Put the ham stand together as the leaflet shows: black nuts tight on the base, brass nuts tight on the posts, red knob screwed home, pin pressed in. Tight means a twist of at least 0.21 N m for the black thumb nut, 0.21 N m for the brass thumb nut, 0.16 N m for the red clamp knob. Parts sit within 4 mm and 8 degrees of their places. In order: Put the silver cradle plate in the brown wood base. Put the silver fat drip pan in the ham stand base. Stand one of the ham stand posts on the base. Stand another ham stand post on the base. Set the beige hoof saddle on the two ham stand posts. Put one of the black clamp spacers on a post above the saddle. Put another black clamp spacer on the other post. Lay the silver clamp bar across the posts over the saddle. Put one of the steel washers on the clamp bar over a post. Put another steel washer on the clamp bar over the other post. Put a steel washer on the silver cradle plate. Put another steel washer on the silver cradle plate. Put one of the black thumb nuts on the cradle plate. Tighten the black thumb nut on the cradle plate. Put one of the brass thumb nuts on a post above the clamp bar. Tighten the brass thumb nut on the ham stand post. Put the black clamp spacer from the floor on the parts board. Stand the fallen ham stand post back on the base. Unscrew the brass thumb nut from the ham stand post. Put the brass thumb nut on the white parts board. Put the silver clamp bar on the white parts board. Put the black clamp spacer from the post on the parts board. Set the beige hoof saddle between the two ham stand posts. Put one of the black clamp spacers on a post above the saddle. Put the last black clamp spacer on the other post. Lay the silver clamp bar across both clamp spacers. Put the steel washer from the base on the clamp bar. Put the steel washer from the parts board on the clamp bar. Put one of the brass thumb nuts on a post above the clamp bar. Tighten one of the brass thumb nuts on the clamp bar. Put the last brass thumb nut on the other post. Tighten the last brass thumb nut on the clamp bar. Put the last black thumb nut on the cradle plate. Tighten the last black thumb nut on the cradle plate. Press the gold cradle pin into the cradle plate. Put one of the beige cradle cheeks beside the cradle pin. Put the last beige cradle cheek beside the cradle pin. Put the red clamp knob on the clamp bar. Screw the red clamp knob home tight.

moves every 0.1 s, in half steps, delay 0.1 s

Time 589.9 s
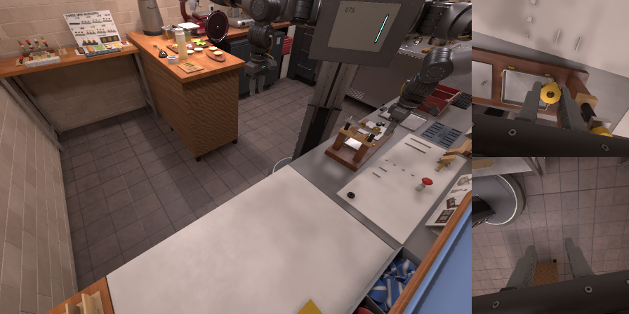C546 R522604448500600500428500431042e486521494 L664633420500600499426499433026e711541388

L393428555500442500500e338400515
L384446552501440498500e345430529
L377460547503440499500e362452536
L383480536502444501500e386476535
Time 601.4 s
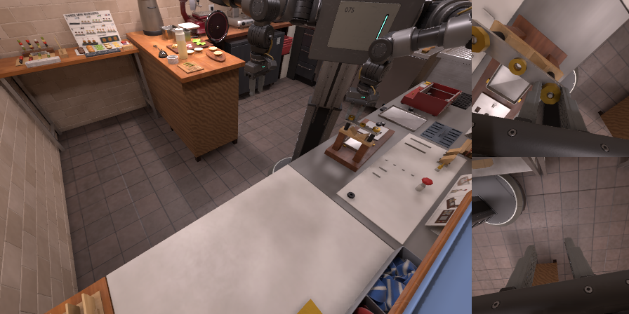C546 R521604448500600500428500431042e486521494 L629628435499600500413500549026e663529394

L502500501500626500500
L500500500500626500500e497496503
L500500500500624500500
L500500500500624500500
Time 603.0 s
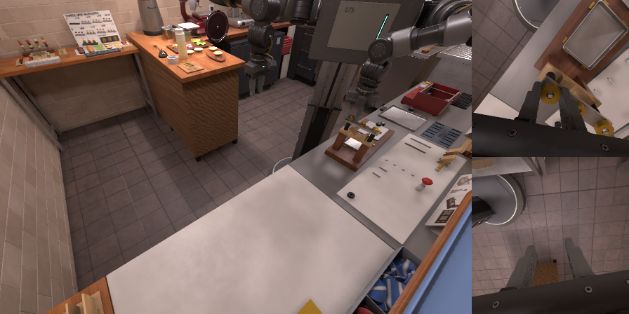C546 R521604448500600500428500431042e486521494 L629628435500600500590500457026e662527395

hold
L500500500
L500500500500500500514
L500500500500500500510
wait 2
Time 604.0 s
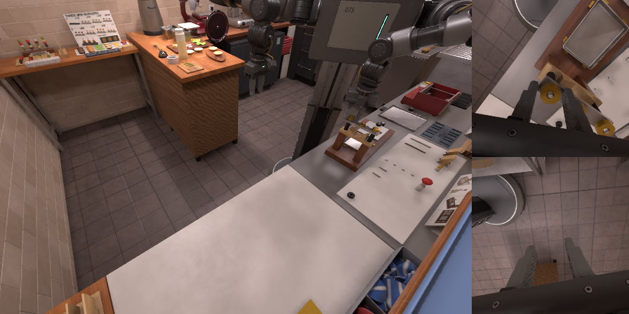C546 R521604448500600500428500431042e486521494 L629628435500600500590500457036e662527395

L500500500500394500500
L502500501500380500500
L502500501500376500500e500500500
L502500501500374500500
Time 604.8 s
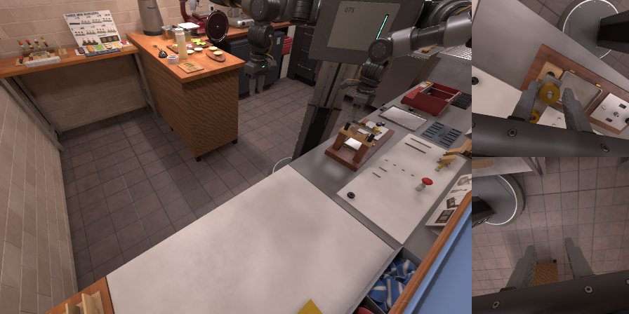C546 R521604448500600500428500431042e486521494 L629628435500600500547501588036e662528394

L500500500500376500500
L499500502500376500500
L500500500500376500500e500498500
L500500500500376500500
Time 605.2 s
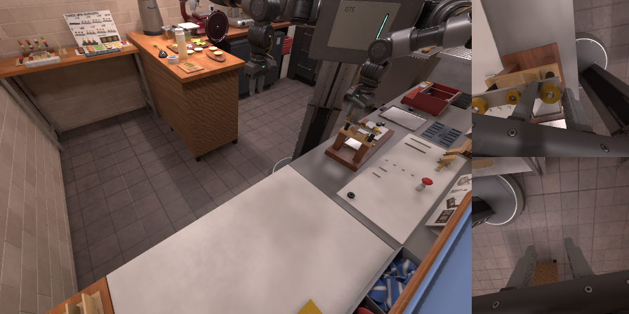C546 R521604448500600500428500431042e486521494 L628628435500600500466500594036e662529394

L500500500500376500500
L500498500500376500500
L502500501500376500500e500500500
L502500501500376500500
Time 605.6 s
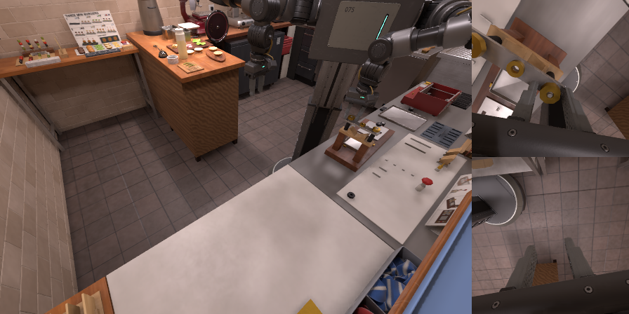C546 R521604448500600500428500431042e486521494 L628628435500600500408500538036e662529394

L500500500500376500500
L500500500500378500500
L500500500500376500500e500500500
L502500501500376500500
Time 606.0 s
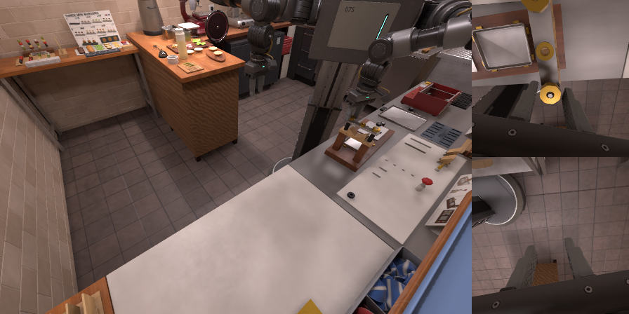C546 R521604448500600500428500431042e486521494 L629628435500600500410500457036e663529394

L500500500500376500500
L500500500500378500500
L500500500500376500500e500500500
L502500501500376500500
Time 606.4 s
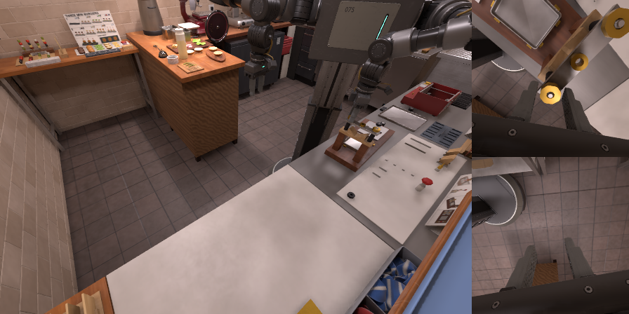C546 R521604448500600500428500431042e486521494 L629628435500600500470500404036e663530394

L502500501500400500464
L499500502500444500500
hold
hold
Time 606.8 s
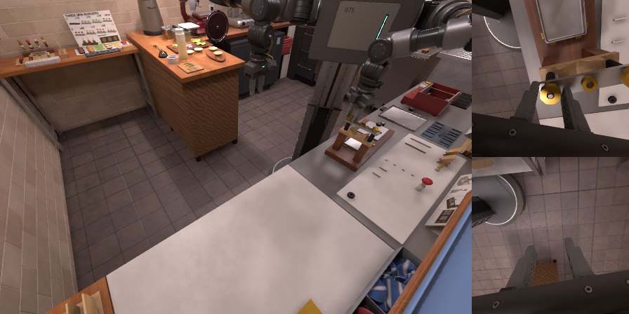C546 R521604448500600500428500431042e486521495 L629628435500600500526500403027e663530394

hold
hold
L500498500500526500500
L500500500500570500500e500494500
L500500500500606500500
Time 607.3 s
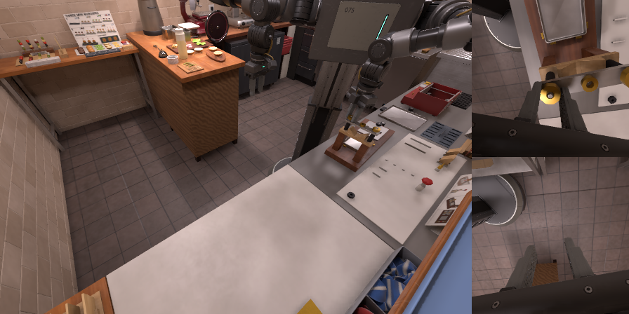C546 R521604448500600500428500431042e486521494 L629628435500600500522500402026e663530394

L500500500500622500500
L502500501500624500500
L502500501500624500500e497494503
L500500500500624500500
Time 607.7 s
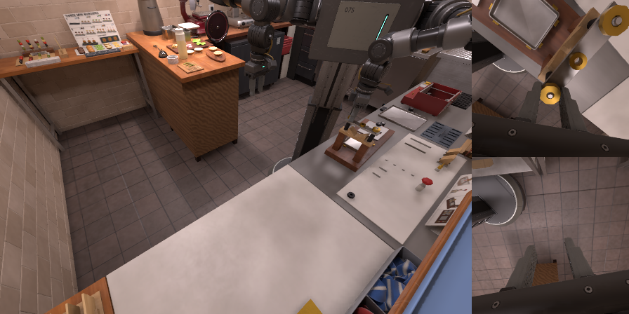C546 R521604448500600500428500431042e486521494 L629628435500600500448500414026e663530394

L500500500500624500500
L500500500500626500500
L501500503500626500500e497498501
L502500501500626500500
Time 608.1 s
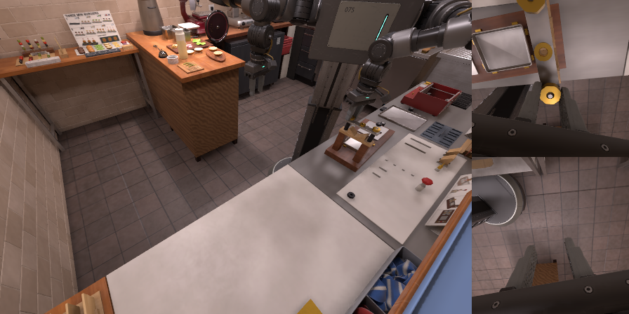C546 R521604448500600500428500431042e486521494 L629628435500600500402500481026e663529394

L502500501500624500500
L500500500500626500500e496496505
L500500500500624500500
L500500500500624500500
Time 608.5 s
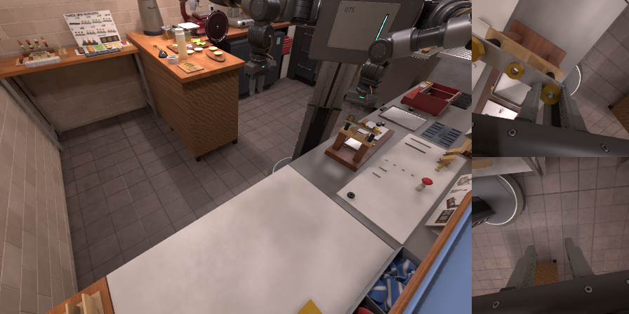C546 R521604448500600500428500431042e486521494 L629628435500600500420500560026e663529394

L502500501500624500500
L500500500500626500500
L500500500500626500500e494494504
L500500500500624500500
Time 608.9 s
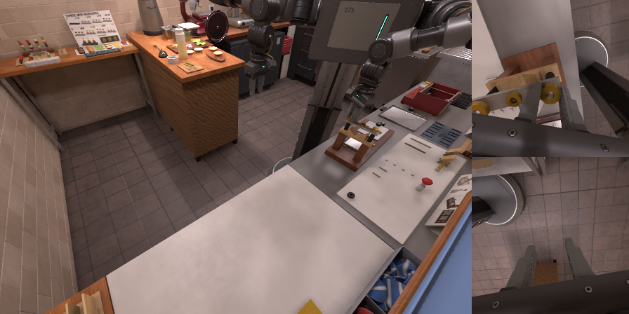C546 R521604448500600500428500431042e486521495 L629628435500600500491500600026e662529394

L502500501499624502500
L502500501500624500500
L500500500500624500500
L500500500500626500500e497494503
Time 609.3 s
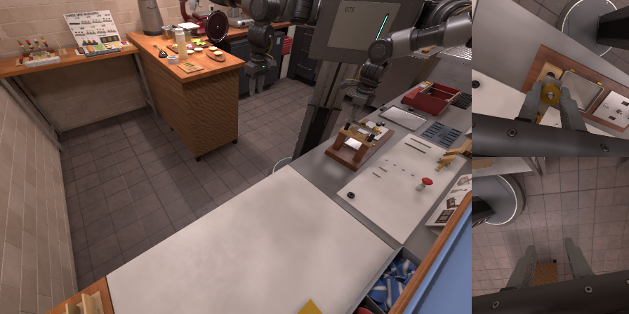C546 R521604448500600500428500431042e486521494 L629628435500600500568500573026e662528394

L500500500500624500500
L500500500500624500500
L500500500500624500500
L500500500500598500500
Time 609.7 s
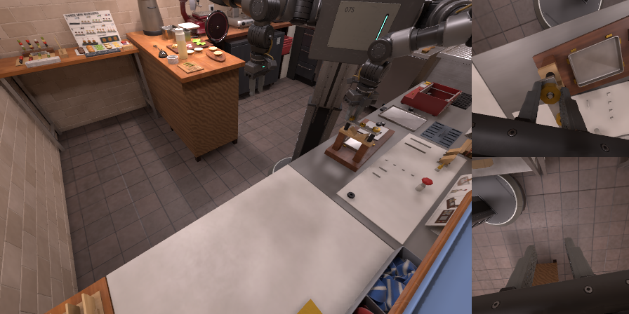C546 R521604448500600500428500431042e486521494 L629628435500600500600500498026e662528395

L500500500500554500500
hold
hold
hold
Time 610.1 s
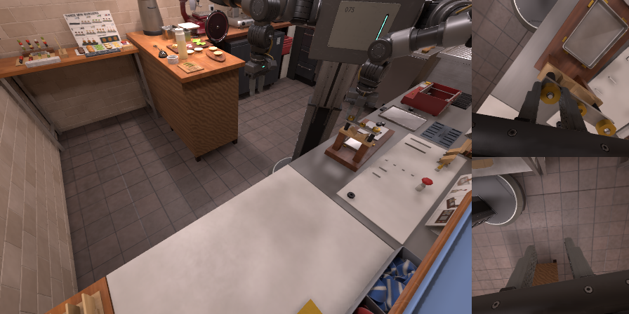C546 R521604448500600500428500431042e486521494 L629628435500600500589500455026e662528395

L500500500499500502515
L500500500499500502510
L502500501500500500500
hold
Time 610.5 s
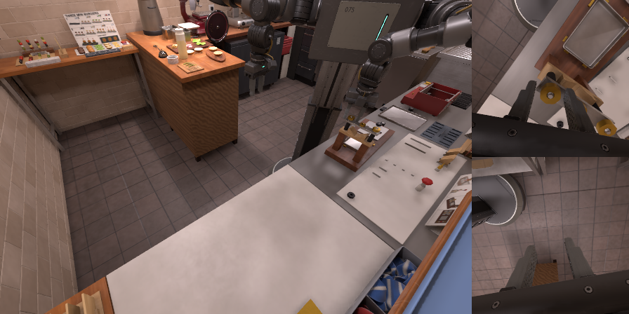C546 R521604448500600500428500431042e486521494 L628628435499600500589500455036e662528394

L500500500500476500500e497494503
L500500500500432500500
L500498500500394500500
L500498500500378500500
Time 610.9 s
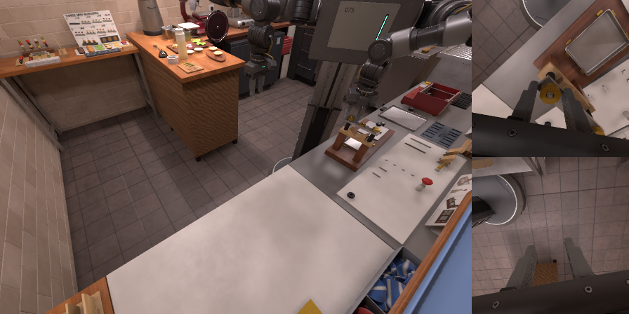C546 R521604448500600500428500431042e486521494 L629628435500600500598500481036e661527395

L500500500500374500500e501500498
L502500501500374500500
L502500501500374500500
L500500500500376500500
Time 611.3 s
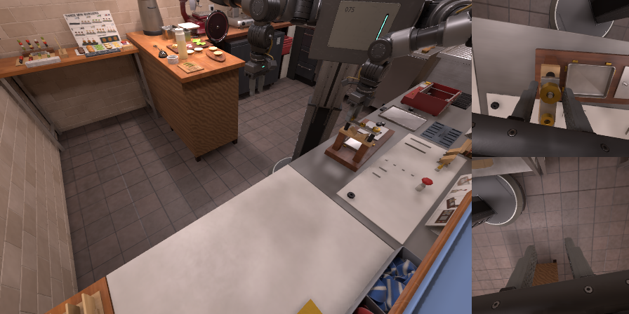C546 R521604448500600500428500431042e486521494 L629628435500600500580500560036e662528395

L500500500499374502500e500500500
L500500500499376502500
L502500501500376500500
L500500500500374500500
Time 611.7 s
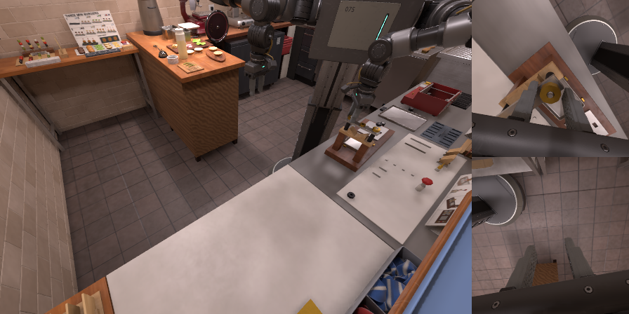C546 R521604448500600500428500431042e486521494 L629628435500600500509500600036e662528394

L500500500500374500500e500500500
L500500500500374500500
L500500500500376500500
L499500502500376500500e501500498
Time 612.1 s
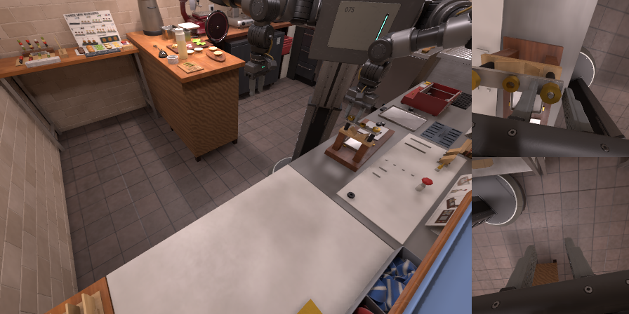C546 R521604448500600500428500431042e486521494 L629628435500600500431500573036e662529394

L500500500500376500500
L502500501500376500500
L502500501500376500500
L502500501500376500500e500498500
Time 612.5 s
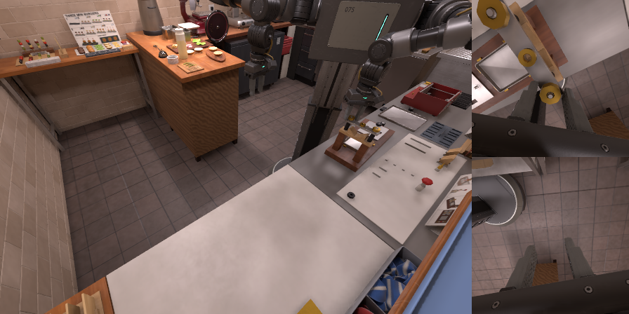C546 R521604448500600500428500431042e486521494 L629628435500600500400500498036e662529394

L500500500500376500500
L500498500500376500500
L499500502500376500500
L500500500500376500500e500502500
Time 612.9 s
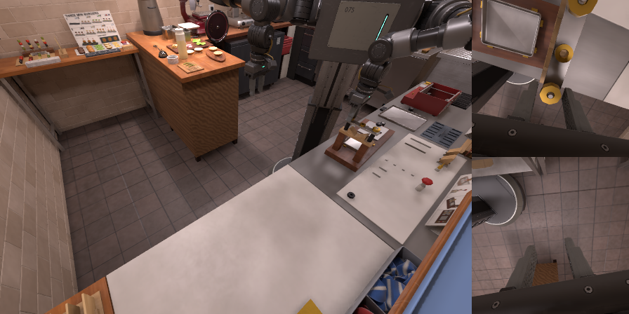C546 R521604448500600500428500431042e486521494 L629628435500600500434500425036e663530394

L500500500500374500500
L500500500500376500500
L501500503500400500463
L500500500500444500500e501494498
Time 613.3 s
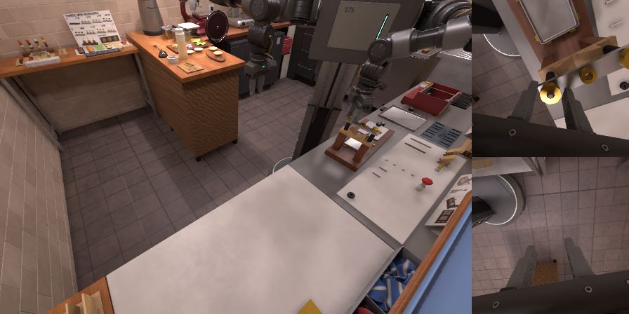C546 R521604448500600500428500431042e486521494 L629628435500600500511500401036e663530394

hold
hold
hold
hold
L500500500500526500500
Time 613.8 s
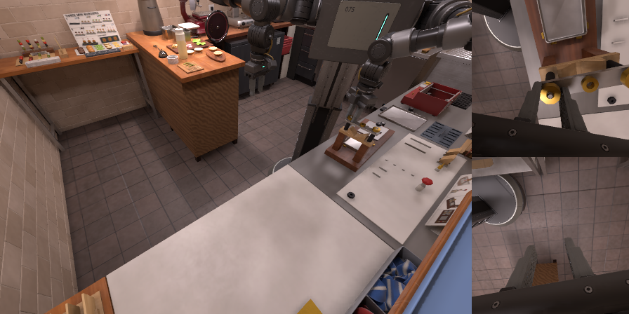C546 R521604448500600500428500431042e486521494 L629628435500600500526500403026e662530394

L502500501500568500500
L502500501500604500500
L500500500500618500500
L500500500500620500500e499498502
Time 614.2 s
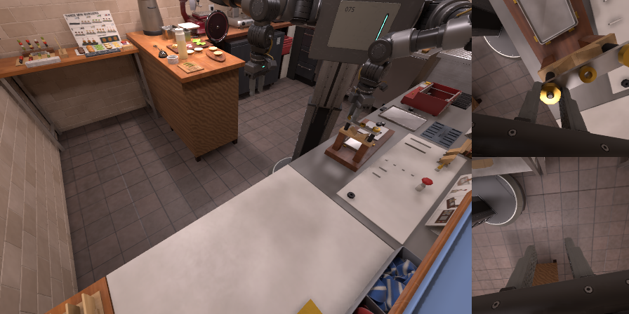C546 R521604448500600500428500431042e486521494 L629628435500600500488500401026e663530394

L500500500500620500500
L501500503500622500500
L499500502500622500500e497494501
L500500500500620500500
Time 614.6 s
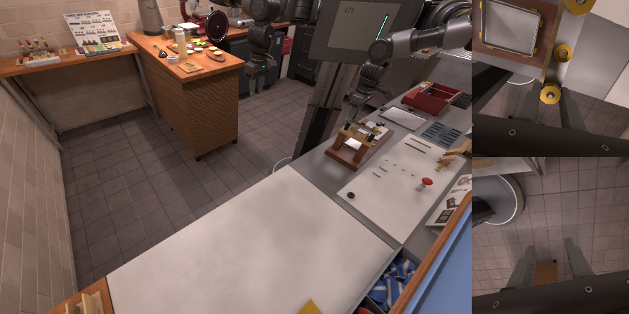C546 R521604448500600500428500431042e486521495 L629628435500600500420500441026e663530394

L500500500500622500500
L502500501500620500500
L502500501500622500500e497496503
L502500501500620500500
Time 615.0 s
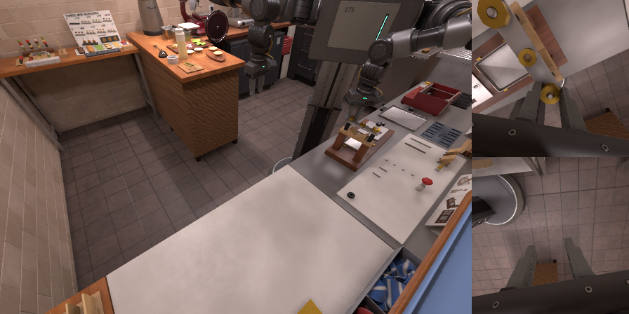C546 R521604448500600500428500431042e486521494 L629628435500600500402500517026e663530394

L500500500498622499500
L500500500498616499500
L500500500500602500500
L500500500500588500500e497496503
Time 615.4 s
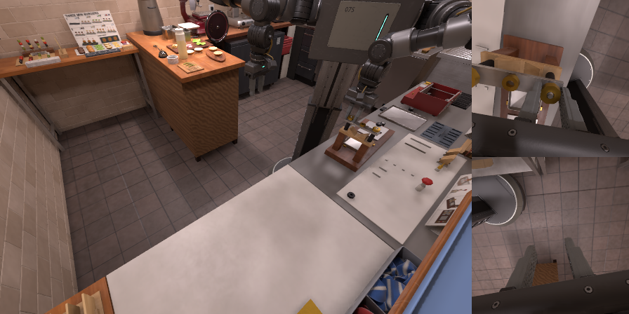C546 R521604448500600500428500431042e486521494 L629628435500600500444500583026e662529394

L502500501500576500500
L502500501500562500500
L502500501500548500500
L500500500500534500500
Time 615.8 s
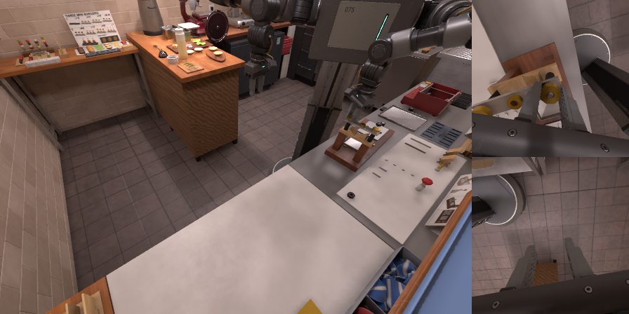C546 R521604448500600500428500431042e486521494 L629628435500600500492500600026e662529394

hold
L500500500500508500500
hold
hold
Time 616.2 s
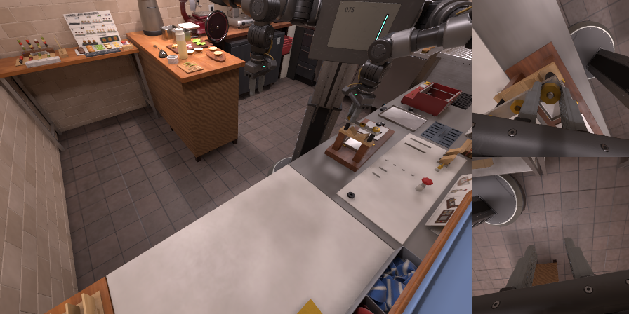C546 R521604448500600500428500431042e486521494 L629628435500600500507500600026e662529394

L502500501500502500515
hold
hold
L500500500
L500496500
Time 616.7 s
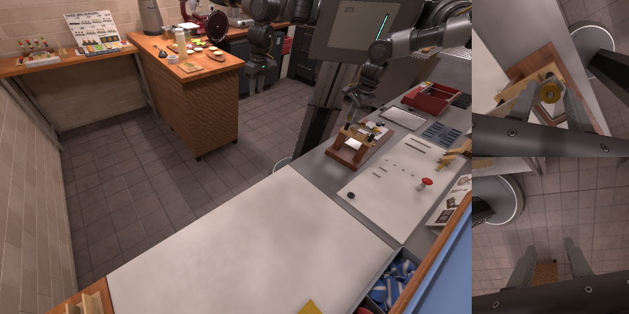C546 R521604448500600500428500431042e486521494 L629628435500600500507500600041e662529394

L500480500
L499462497500498500500
L498450478500484500500
L497454455500466500505
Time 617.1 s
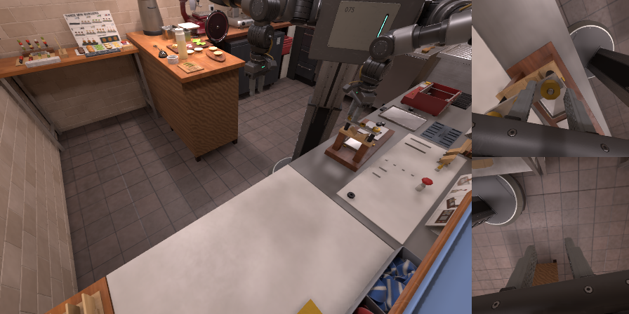C546 R521604448500600500428500431042e486521494 L629625435500600500507500600041e663526394

L493478428500446500500e550478488
L492512410500432500500e545504486
L491542401500426500497e537536483
L491560401500426500500e532556481
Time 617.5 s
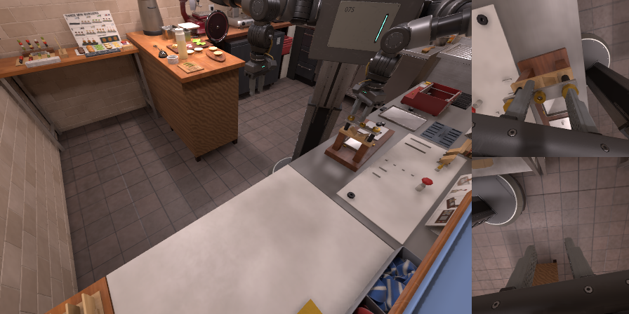C546 R522604448500600500428500431042e486521494 L627620423500600500476500597046e671521393

L489570405500428500500e524564484
L491580406497428501500e516568487
L491584407497430501500
L492584408497430501500
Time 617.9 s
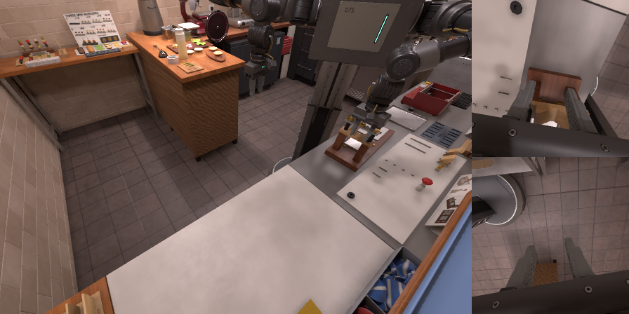C546 R521604448500600500428500431042e486521495 L626633404500600501432499574043e676533390

L492586408500430500500
L492586408500432500500
L490588409497432501500
L489588411497432501500
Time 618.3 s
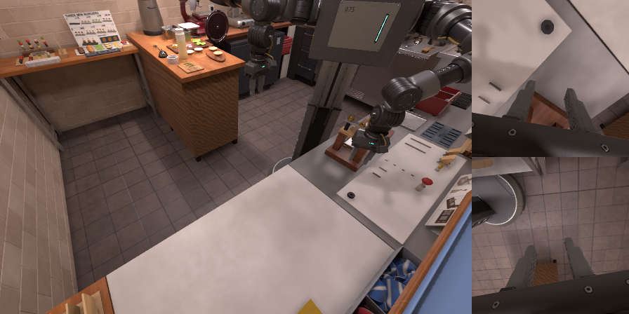C546 R522604448500600500428500431042e486521494 L624650386500600501406500535043e675547389

L490586418497436501500
L491580427498444499500
L494568452498462499500
L495552476497480501500
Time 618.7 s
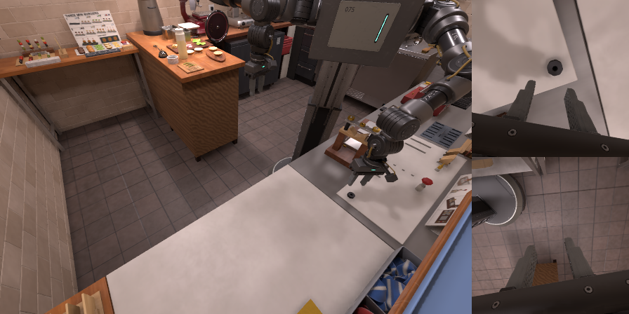C546 R521604448500600500428500431042e486521494 L623666369500600501400500493043e668563394

L497528492497494501500
hold
hold
hold
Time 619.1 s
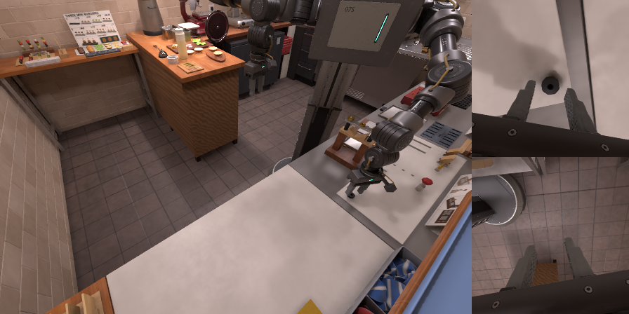C546 R521604448500600500428500431042e486521494 L622673366500600500401500484043e663569397

hold
L499514502
L498528504
L498536504501502498500
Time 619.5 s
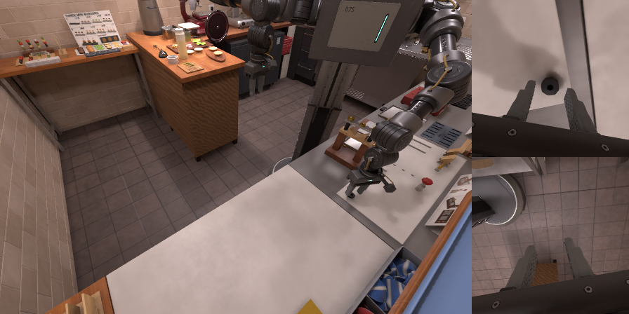C546 R521604448500600500428500431042e486521494 L622674366500600500401500484043e663569397

L499530502
L499520502
hold
hold
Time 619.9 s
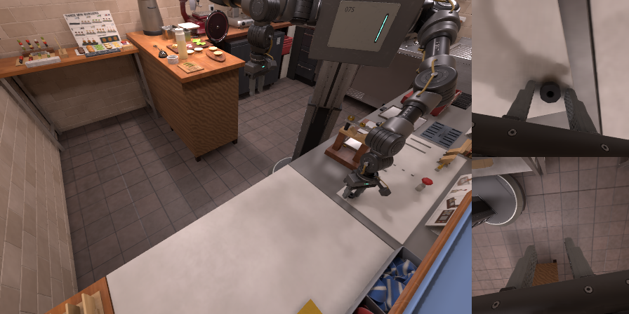C546 R521604448500600500428500431042e486521494 L622679367500600500401500485043e660574400

L500500500500500500460
L500500500500500500460
L500500500500500500460
L500500500500500500467
hold
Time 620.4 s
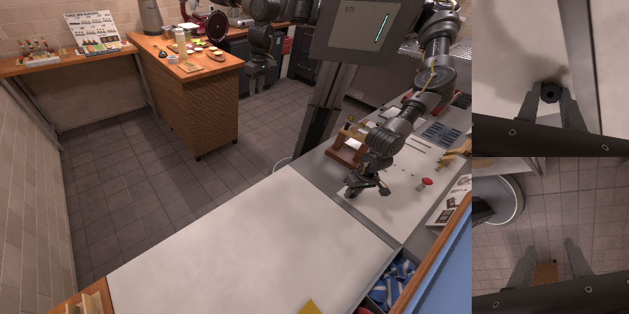C546 R521604448500600500428500431042e486521494 L622680367500600500401500485027e659575401

hold
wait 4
L502486501
L502468501
L501446498
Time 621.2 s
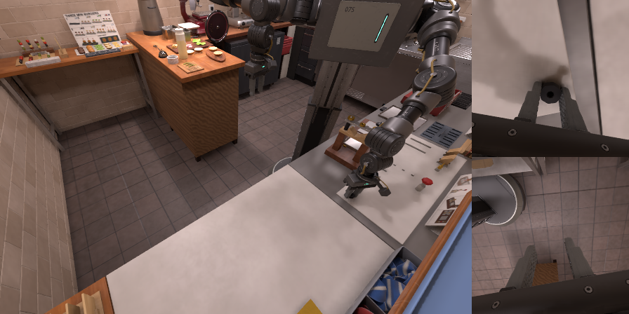C546 R521604448500600500428500431042e486521494 L622679367500600500401500485026e660574400

L500436500
L502444501
L502458501
L500478500
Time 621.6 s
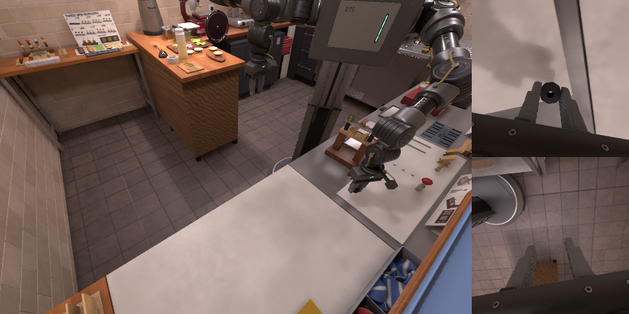C546 R522604448500600500428500431042e486521494 L622668367500600500401500485026e665566395

hold
hold
B500500501
B497500508
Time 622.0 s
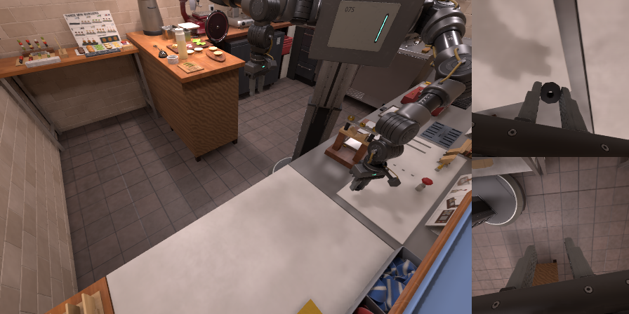C546 R521604448500600500428500431042e486521494 L622666367500600500401500485026e666564395

B492500522
L504498502 B486500539
R506496500 L507498503499498502500 B481499553
B477499564
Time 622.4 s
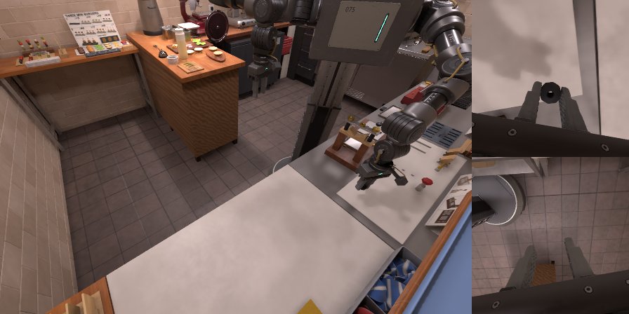C546 R526605444501600500432500427042e488521489 L631666368501600500402501479026e674564399

R508496501 B475498571
R504498502 L502498501 B474498572
B474498571
B476499565
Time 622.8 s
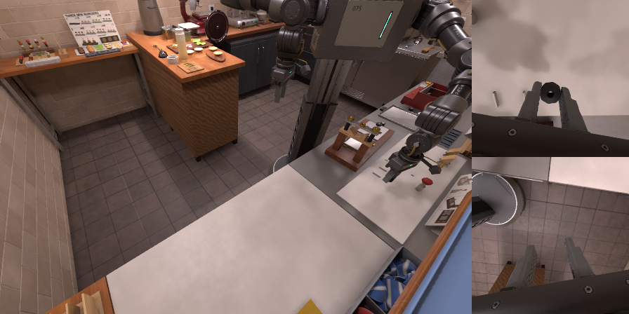C546 R547604433500600500448500415042e500521468 L665666380500600500409500459026e701564418

B480499556
B484499545
B489499532
R498502499 L496502498 B495500514
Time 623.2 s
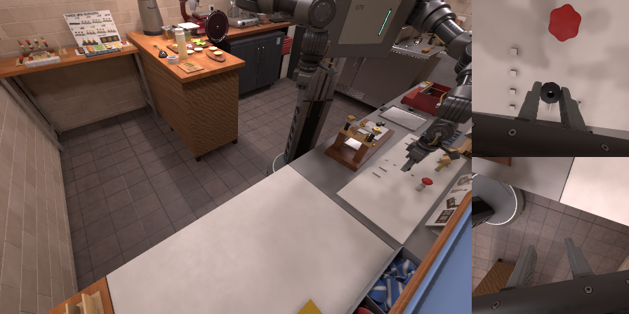C546 R565604427500600500463500407042e513521454 L690665395500600500417500445026e719564438

R494502500 L494502498501502498500
hold
hold
R502500501 L500498500
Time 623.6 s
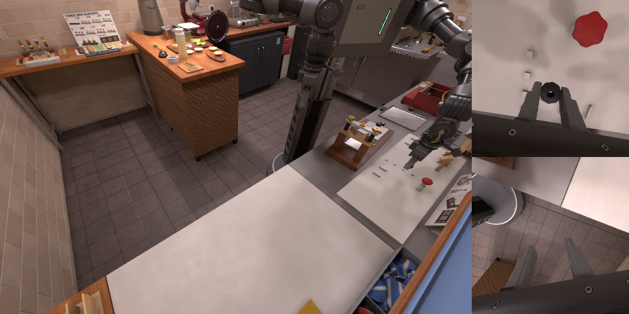C546 R567604426500600500465500406042e515521453 L693666397500600500417500444026e720564441

R506498502
hold
hold
hold
